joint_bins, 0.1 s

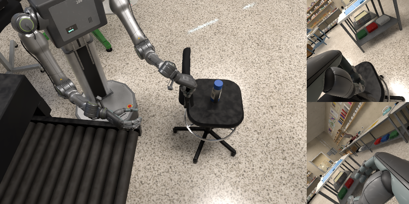R joints 23 1 90 48 -41 42, 759 -48 1048, 29 94 -18, 96 -29 0, 44, tips 18 25 148, 25 87 149, 5 87 149, -15 88 145, -33 90 130. L joints 41 6 76 -25 -94 54, 781 300 946, 2 3 -100, -62 -79 -3, 0, tips 18 -49 149, 25 -61 150, 5 -58 150, -15 -78 145, -33 -79 130. Torso joints 839. Camera 1396 -335 2145, -48 30 -82, 61 79 -7

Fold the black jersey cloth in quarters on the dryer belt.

128 128 128 128 128 128 99 128 128 128 128 128 128 128 128 128 128 128 128 128 128 128 128 128 128 128 127 128 0 128 129 128 128 128 128 128 127 128 128 131 128 128 130 128 128
